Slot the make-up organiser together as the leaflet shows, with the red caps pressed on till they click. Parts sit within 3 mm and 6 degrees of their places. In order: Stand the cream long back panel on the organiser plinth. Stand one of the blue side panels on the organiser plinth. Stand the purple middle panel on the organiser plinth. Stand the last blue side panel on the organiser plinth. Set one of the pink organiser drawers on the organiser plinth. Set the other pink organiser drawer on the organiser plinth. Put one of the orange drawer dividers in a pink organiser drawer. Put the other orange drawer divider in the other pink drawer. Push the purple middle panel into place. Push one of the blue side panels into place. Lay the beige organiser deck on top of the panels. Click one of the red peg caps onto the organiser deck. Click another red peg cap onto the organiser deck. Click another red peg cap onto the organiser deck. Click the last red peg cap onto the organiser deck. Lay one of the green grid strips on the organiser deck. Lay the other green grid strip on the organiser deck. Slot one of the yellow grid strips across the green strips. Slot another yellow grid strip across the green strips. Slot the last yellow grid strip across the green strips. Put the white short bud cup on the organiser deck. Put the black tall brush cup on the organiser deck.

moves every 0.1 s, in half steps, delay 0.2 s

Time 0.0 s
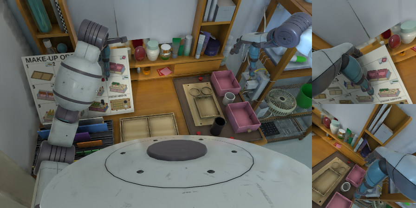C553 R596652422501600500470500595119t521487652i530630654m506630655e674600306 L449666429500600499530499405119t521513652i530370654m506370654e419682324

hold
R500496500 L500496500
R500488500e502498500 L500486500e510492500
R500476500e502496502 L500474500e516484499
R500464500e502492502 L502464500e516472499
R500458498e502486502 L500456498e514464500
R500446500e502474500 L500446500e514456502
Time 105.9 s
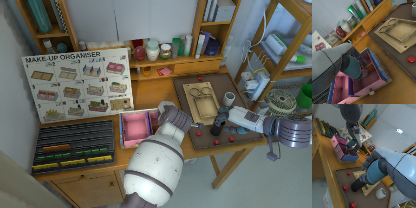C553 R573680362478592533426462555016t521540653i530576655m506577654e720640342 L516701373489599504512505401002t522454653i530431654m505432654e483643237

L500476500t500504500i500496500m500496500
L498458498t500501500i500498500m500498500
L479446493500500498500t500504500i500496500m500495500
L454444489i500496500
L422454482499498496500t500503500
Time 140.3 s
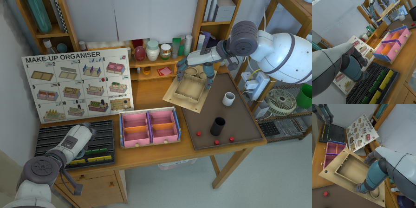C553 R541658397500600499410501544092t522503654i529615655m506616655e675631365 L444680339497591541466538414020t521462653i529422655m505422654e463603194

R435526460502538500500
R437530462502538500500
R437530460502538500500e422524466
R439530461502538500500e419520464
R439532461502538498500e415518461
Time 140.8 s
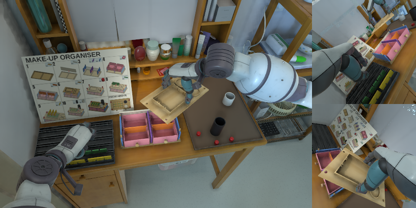C553 R524664387499600499432500573092t521503654i530615655m506616655e656640357 L444680339497591541466537414020t521462653i529422655m505422654e463603194

R439536461502540498500e412518456
R437536462502540498500e411514454
R439534461502538498500e414506455
R444536465500534498500e425488472
R450534470502532500500e436470492
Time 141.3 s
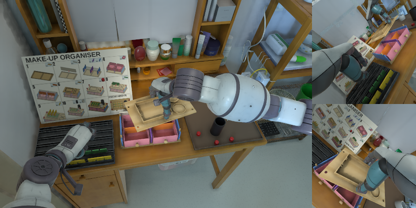C553 R507673376500600499466500594092t521503654i530615655m506616655e630645344 L444681339497591541466537414020t521462653i529422655m505422654e463603194

R464530477502524500500e452466506
R477526485500516500500e469474507
R491514493500508500500e485486505
Re494494503
hold
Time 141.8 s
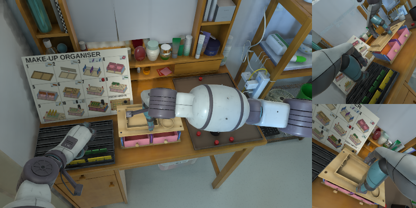C553 R498680371500600500485500599092t521503654i530615655m506616655e619639344 L444681339497591541466538414020t521462653i529422655m505422654e463603194

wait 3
R500500500
hold
hold
R498504500501500496500t502522500i499486500e492490503
R498510498503502493500e487482508
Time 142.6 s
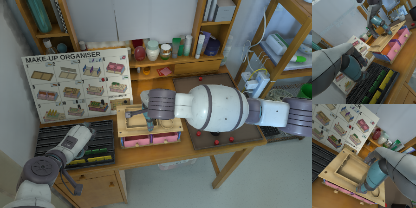C553 R498680371500600500485500599092t521503654i530615655m506616655e618638344 L444680339497591541466538414020t521462653i529422655m505422654e463603194

R496510499503502493500e487480510
R498508500503500493500e489482510
R500504500e495488507
Re499494504
R502502500
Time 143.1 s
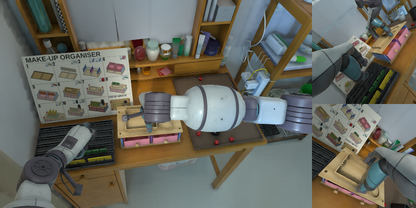C553 R498683371505600503486498599092t522503654i530615655m506616655e616634346 L444681339497591541466538414020t521462653i529422655m505422654e463603194

R500506500e499490508
R500508500e500484512
R500508502e500484512
R500512500e500488510
R500512500e500488510
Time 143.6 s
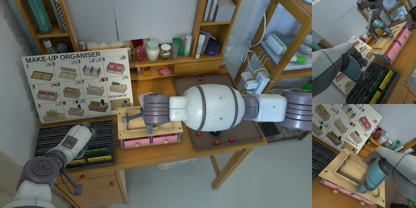C553 R498684371505600503486498599092t522503654i530615655m506616655e616632348 L444680339497591541466538414020t521462653i529422655m505422654e463603194

R500510500e500488510
R502514500e502490510
Re501496506
hold
R500508500t500521500m500493500
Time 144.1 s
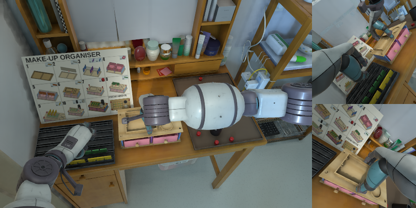C553 R498686371505600503486498599092t522503654i530616654m506616655e615628351 L444680339497591541466538414020t521462653i529422655m505422654e463603194

hold
hold
R500500500500500502500e503494506
R500492500e504486514
R500484500499500504500e509482519
R502478500497498507500e511482520
